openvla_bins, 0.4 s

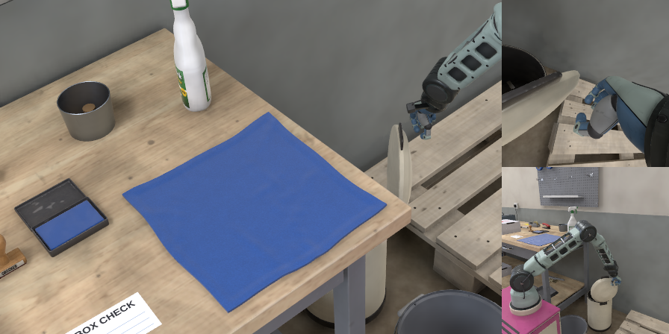R 417 -77 1938, 12 86 50, -24 -46 85, 12, tips 14 22 91, 14 57 91, 5 37 62, -8 34 56, -18 33 50. Camera 1852, -10 -72 -68

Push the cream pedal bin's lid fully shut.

104 134 126 127 129 127 40 128 128 128 128 128 128 128 128 128 128 128 128 128 128 128
